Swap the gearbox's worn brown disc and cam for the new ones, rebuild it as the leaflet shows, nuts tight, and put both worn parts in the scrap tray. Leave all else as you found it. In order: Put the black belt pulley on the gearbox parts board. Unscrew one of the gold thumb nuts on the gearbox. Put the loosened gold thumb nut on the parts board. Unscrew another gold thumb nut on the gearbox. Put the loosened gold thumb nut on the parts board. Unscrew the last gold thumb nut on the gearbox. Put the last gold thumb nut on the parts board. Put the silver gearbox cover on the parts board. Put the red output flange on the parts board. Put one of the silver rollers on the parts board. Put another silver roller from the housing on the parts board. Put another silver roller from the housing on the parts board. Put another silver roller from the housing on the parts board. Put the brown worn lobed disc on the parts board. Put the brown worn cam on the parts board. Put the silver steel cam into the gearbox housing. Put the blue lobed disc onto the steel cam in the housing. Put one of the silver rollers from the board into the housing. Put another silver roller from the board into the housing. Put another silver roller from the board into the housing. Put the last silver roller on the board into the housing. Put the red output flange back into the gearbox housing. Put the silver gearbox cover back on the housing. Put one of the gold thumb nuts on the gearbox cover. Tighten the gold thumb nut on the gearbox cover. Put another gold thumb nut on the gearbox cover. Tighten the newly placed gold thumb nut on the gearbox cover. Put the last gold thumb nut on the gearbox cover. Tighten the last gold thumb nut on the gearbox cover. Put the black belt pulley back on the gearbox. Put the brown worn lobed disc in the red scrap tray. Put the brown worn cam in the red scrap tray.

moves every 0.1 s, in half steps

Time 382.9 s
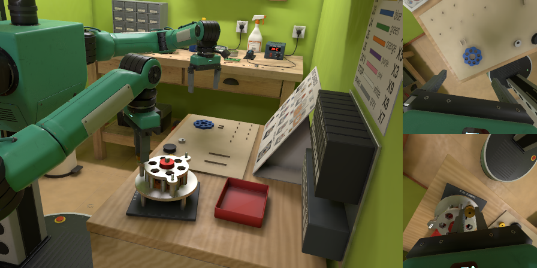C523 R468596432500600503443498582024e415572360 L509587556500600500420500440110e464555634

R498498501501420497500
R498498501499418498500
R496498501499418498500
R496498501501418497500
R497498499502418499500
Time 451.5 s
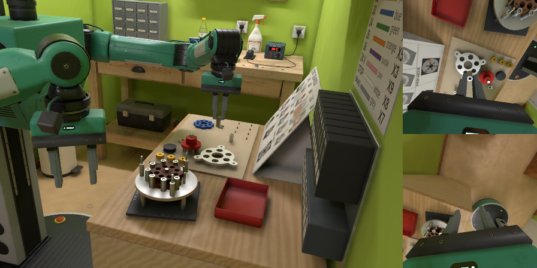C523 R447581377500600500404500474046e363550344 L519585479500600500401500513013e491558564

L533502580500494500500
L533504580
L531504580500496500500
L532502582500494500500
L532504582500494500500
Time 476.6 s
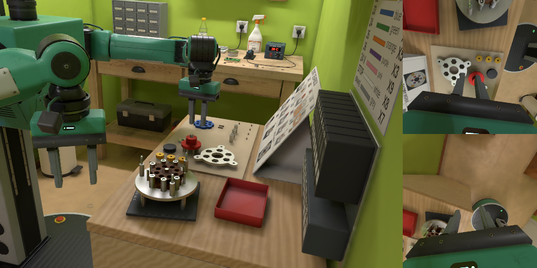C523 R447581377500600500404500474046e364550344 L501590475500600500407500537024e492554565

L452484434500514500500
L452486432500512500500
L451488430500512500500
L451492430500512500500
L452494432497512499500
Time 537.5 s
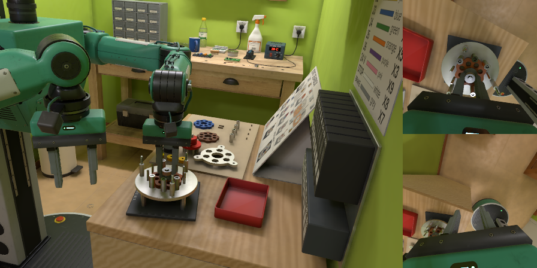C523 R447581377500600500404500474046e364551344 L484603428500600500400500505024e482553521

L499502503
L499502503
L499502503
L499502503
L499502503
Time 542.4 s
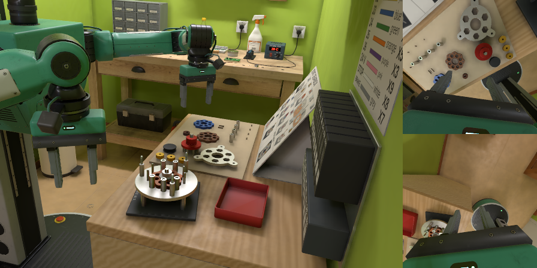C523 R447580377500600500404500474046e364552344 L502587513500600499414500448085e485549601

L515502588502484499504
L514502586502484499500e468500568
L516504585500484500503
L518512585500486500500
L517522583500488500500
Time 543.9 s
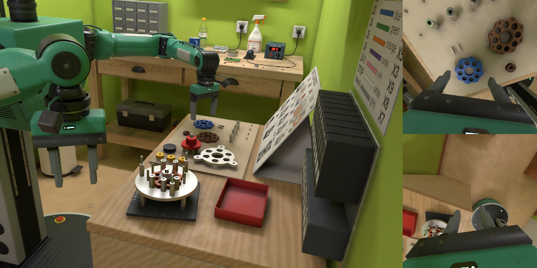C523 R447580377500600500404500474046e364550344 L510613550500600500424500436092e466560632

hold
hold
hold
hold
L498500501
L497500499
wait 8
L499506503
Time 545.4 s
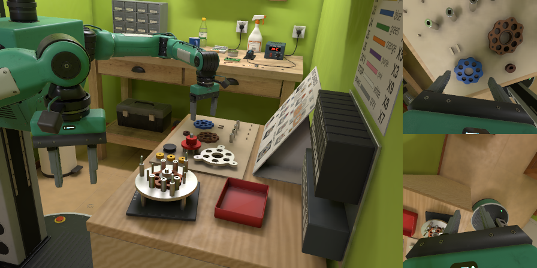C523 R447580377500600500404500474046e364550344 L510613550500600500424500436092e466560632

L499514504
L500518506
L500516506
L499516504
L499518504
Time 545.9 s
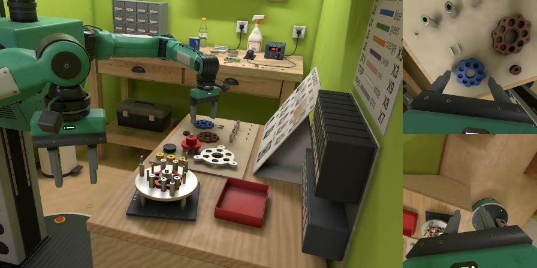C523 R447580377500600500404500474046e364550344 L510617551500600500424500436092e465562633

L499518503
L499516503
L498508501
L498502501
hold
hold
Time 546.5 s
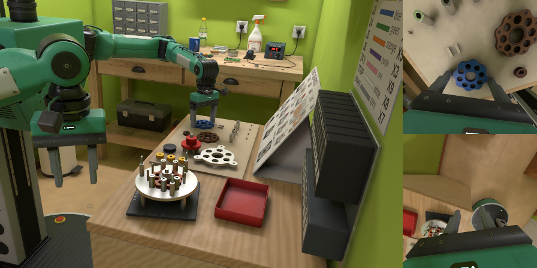C523 R447580377500600500404500474046e364550344 L510621551500600500424500436092e465563633

L498498501500500500496
hold
L498498501500500500496
hold
L499498503500500500496
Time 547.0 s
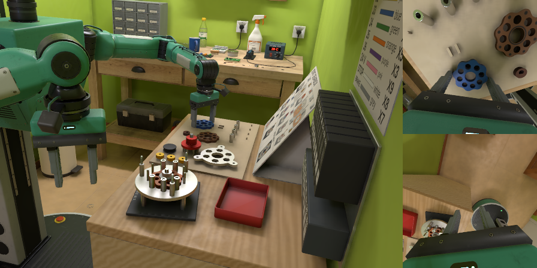C523 R447580377500600500404500474046e364550344 L510621551500600500424500436084e465563632

hold
L498498501500500500496
hold
L498500501500500500496
L499500503500500500505
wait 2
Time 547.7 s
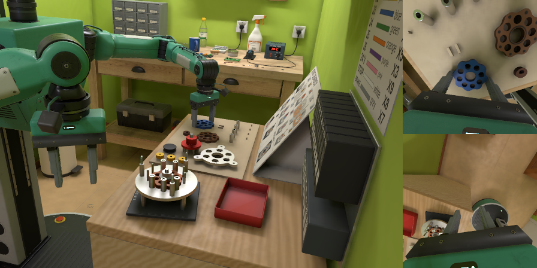C523 R447580377500600500404500474046e364550344 L510621551500600500423500436080e465563633

hold
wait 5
L498482501
L497460499
L497438491
L495426479500502500500e518472484
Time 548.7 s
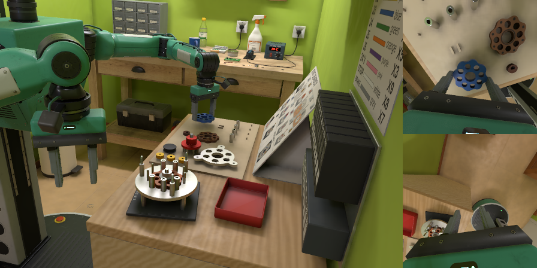C523 R447580377500600500404500474046e364550344 L510612550500600500424500436080e466561632

L492424463500504500500
L488430451500506500500
L485436448500508500500
L485436448500508500500
L484438446500506500500
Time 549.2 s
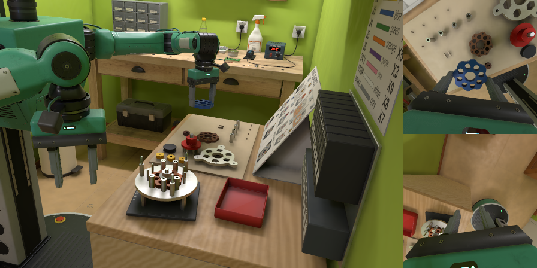C523 R447580377500600500404500474046e364550344 L507594537500600500420500440080e473554624

L484444440500508500500
L483460432500512500500
L483476423500514500500
L482488420500516500500e535484434
Re506508500 L479492418498516501500
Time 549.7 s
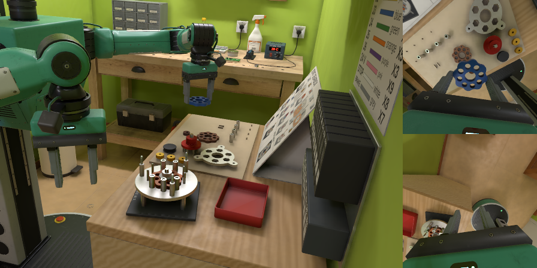C523 R447580377500600500404500474046e364550344 L503586517500600501413500450080e482550608

L479494418497516499500e529490429
Re506510500 L482496420499516498500
L483492419499516498500
L481498418498516501500
L481494418498518501500e518490420
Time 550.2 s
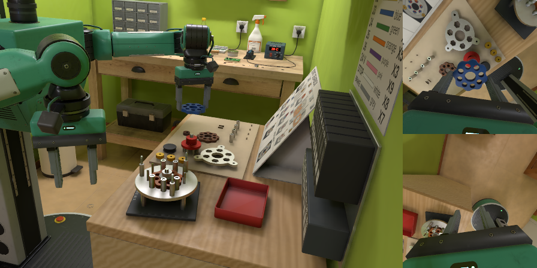C523 R447580377500600500404500474046e364551344 L498585495500600500407500464080e489549588

L482496420500518500500
L482496420500516500500
L481496418497516499500
L482496420497516499500
L482494420500516500500
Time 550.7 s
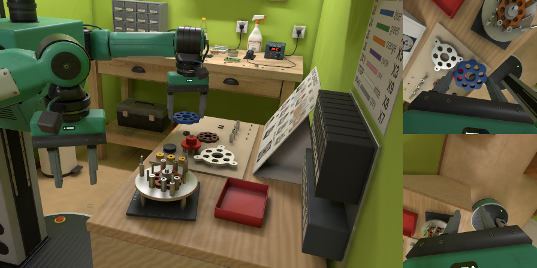C523 R447581377500600500404500474046e364551344 L493585473500600500402500478080e492547567

L482494420500516500500
L482496420497516499500e492490420
L482496420497516499500
L482494420499516498500
L481494418500516500500
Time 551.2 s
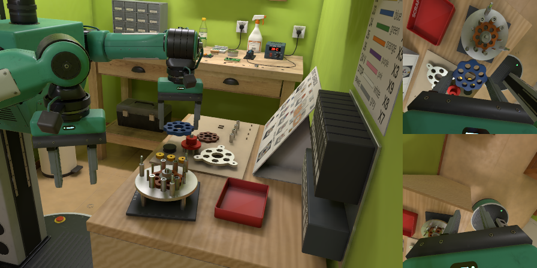C523 R447580377500600500404500474046e364552344 L489584451500600501400500493080e489545545

L482496420500516500500
L482496420497516499500
L481498424497516499500e472492423
L485518437497514499500
L489542455499510498500
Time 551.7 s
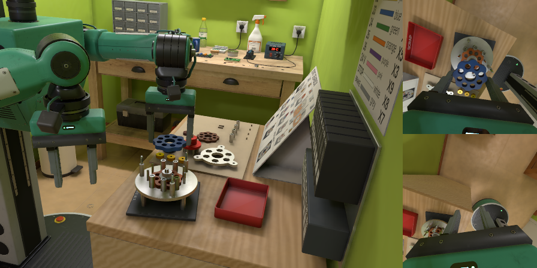C523 R447580377500600500404500474046e364551344 L485586431500600500400500507080e483543524

L494558477
L498554494
L497542503498500501500
L497528505
L497512503
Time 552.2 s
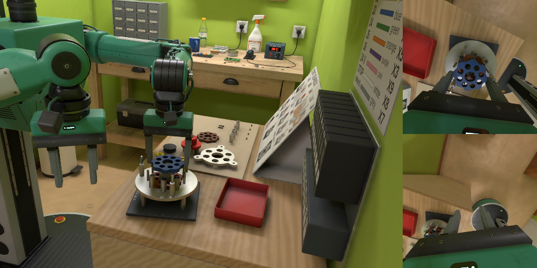C523 R447580377500600500404500474046e364551344 L484598429500600500400500508080e482551522

hold
hold
L499498503
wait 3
L499498504
hold
hold
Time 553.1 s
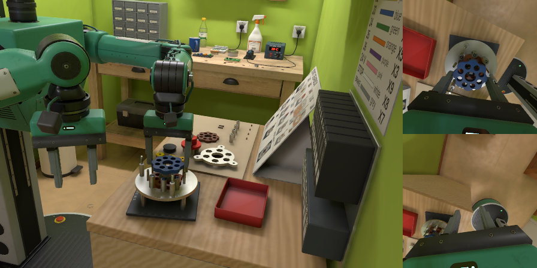C523 R447581377500600500404500474046e364551344 L484598429500600500400500508080e482551522

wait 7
L497500503
L497502503
L497502503
L496502501
L496504501
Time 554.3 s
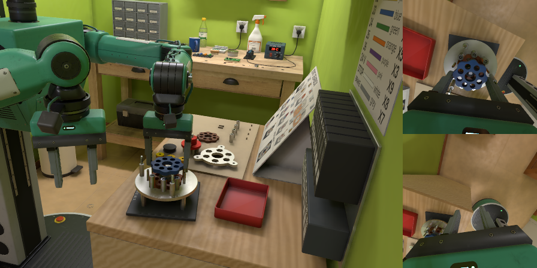C523 R447581377500600500404500474046e364551344 L484599429500600500400500508080e482552522

L497504503
L499502503
L501502502
L499502503
L499504503
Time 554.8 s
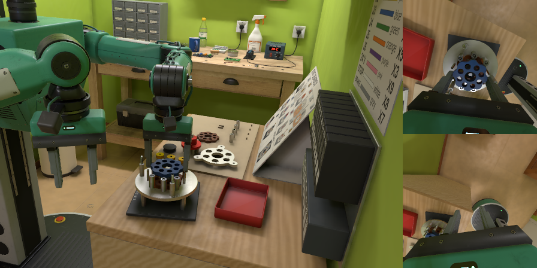C523 R447581377500600500404500474046e364551344 L484601429500600500400500508080e482553522

L499504503
L499504503
L499502503
L499502503
L499504503
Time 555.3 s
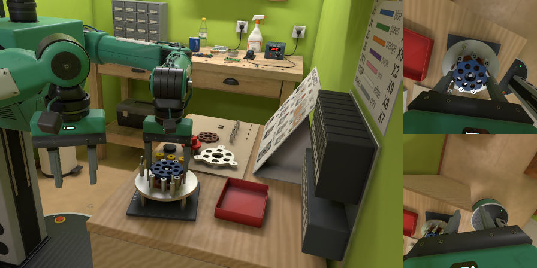C523 R447581377500600500404500474046e364551344 L484602429500600500400500508080e482554522

L499504503
L499504503
L497502503
L497502503
L499502503e499496496
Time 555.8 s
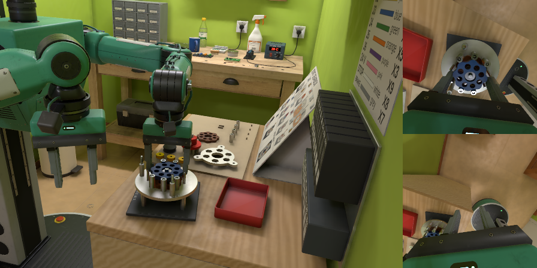C523 R447581377500600500404500474046e364551344 L484604429500600500400500508080e482554522

L499504503
L498502501
hold
hold
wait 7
L499500504
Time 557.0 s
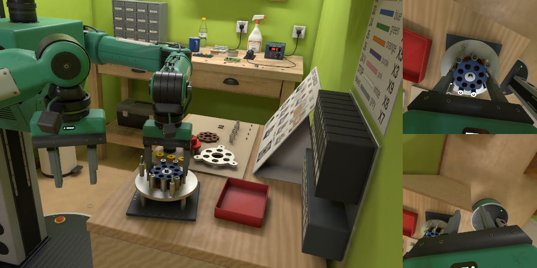C523 R447581377500600500404500474046e364551344 L484604429500600500400500508080e482554522

hold
hold
L499498503
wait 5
L499498503500500500514
L499498503500500500507
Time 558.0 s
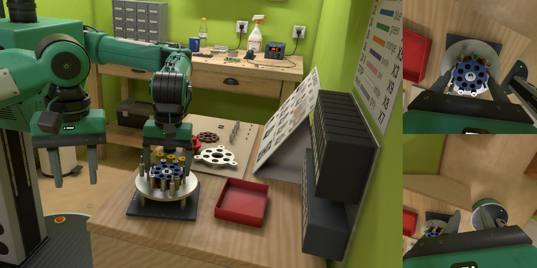C523 R447581377500600500404500474046e364551344 L484605429500600500400500508093e482554523

hold
hold
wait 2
L499480503
L499458503
L499434503
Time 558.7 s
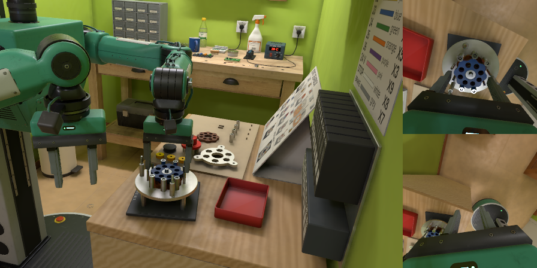C523 R447581377500600500404500474046e364551344 L484601429500600500400500508087e482552522

L499420504499500498503
L505420515
L516430528500496500496
L529460549500490500500e515478537
L539488567500486500496
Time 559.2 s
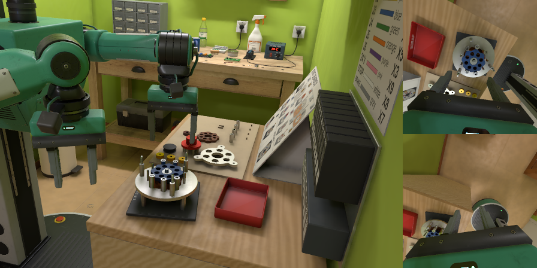C523 R447581377500600500404500474046e364551344 L487584435501600500400501505086e484543527

L544502576500486500500
L544504576500486500496
L544504574500486500500
L544504574501486502496e515504564
L546504575501486502500
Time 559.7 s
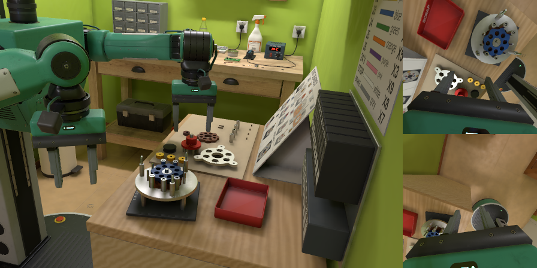C523 R447580377500600500404500474046e364551344 L500585454500600500400500492074e489545546

L546502575500484500496
L546502575500484500500
L546502575500486500496
L544504576500486500500
L544504576502486499496e501500559
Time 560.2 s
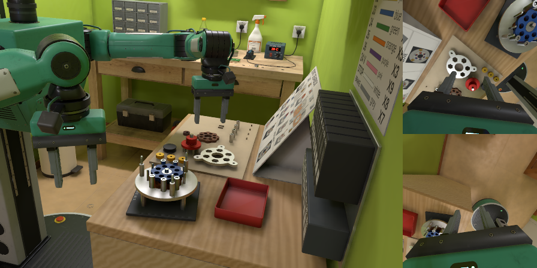C523 R447581377500600500404500474046e364551344 L512586473500600499402500478066e492547563

L544502574502486499500
L546502573500486500496
L546504573500484500500
L546504573500484500496
L544504574500486500500
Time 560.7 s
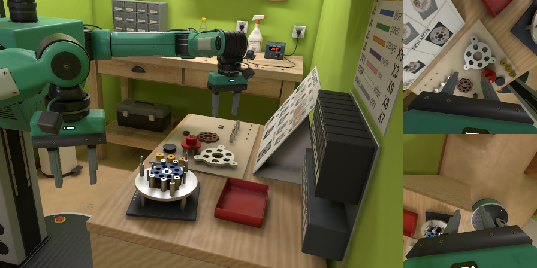C523 R447581377500600500404500474046e364551344 L525587492500600500406500465054e491548578

L542506575500486500496e492502547
L537520574499490498500
L530536570499494498496
L520554561
L512562549500498500496
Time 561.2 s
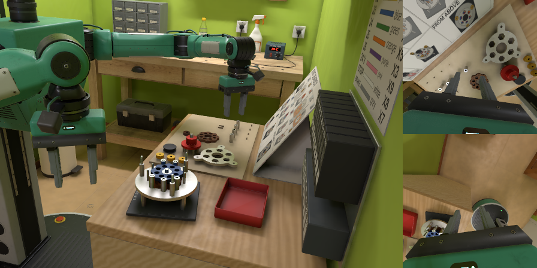C523 R447580377500600500404500474046e364551344 L534595510500600500409500458046e488552591

L503566528
L501560515500500500496
L499544504e499516498
Re506502500 L499530503502500499496
L498514501
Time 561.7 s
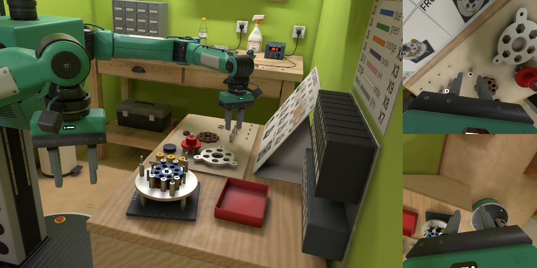C523 R447580377500600500403500474046e363550344 L535608514500600500409500458034e487558594

L496506501500500500496
hold
L499498503500500500496
hold
hold
